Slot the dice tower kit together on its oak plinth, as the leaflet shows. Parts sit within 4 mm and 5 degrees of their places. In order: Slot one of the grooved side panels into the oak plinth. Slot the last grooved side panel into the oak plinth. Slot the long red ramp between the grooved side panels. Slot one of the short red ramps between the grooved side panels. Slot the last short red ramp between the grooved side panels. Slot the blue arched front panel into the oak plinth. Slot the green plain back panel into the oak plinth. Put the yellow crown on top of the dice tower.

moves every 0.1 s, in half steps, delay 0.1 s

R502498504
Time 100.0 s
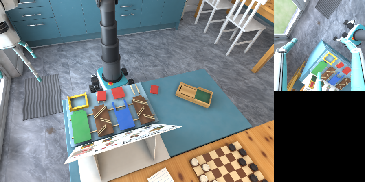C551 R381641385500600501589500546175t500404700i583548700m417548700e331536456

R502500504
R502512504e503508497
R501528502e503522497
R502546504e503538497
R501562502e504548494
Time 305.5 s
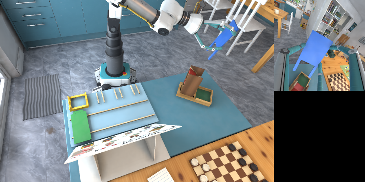C551 R608603414595528485484501401092t500437704i540525699m461526699e459543419

R530528468500518504500e560490494
R526532469500518504500e558496493
R520532472502518504500e553502490
R517532473502516504500e548508490
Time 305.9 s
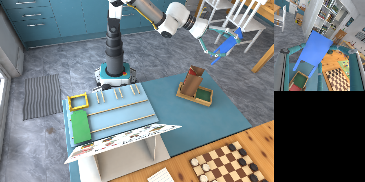C551 R613608408592531477475501403092t500437704i540525699m461526699e468540419

R514530477501516502500e541510489
R510526478501514502500e535512489
R508524483501510502500e528514488
R503518488501508502500e519514489
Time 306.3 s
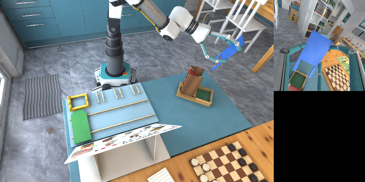C551 R615613403589533470467501405092t500437704i540525699m461526699e474541418

R501510493e513512490
Re508510492
hold
hold
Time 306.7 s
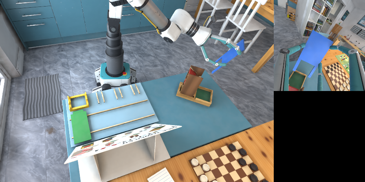C551 R616615402588533467465501406092t500437704i540525699m461526699e476541417

hold
R499514503
R497534503498500501500
R496562500
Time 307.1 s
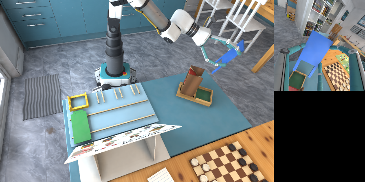C551 R616617402588533467465501406092t500437704i540525699m461526699e477542417

R495580498e520566461
R497588497e520578456
R497588499
R499576503
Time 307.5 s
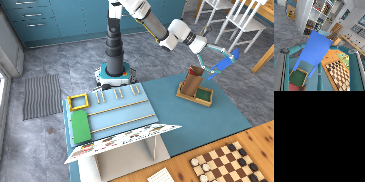C551 R615630401588533467465500406092t500437704i540525699m461526699e480551411

R498560505
R497538503
hold
R496506502
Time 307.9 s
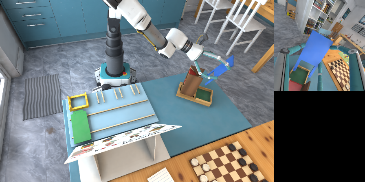C551 R615638401588533467465500406092t500437704i540525699m461526699e482558408

hold
R497500503
hold
hold
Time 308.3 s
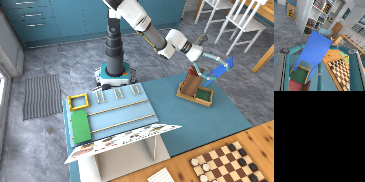C551 R615639401588534467465500406092t500437704i540525699m461526699e482558408

hold
R486498508496502491500
R473498514492502482500
R455502522490502472500
R444502526486500462500
